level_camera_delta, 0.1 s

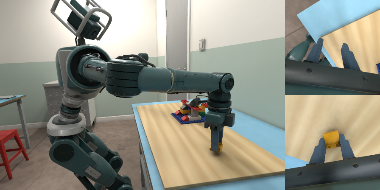R 235 283 488, 0 100 0, 66 0 75, 31. L 4 183 1136, 0 100 0, 85 0 -53, 42. Base. Camera 325, -1 21 98, 100 5 0

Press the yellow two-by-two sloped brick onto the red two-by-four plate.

R509479532500491500469 L500500500500500500501 B500500500
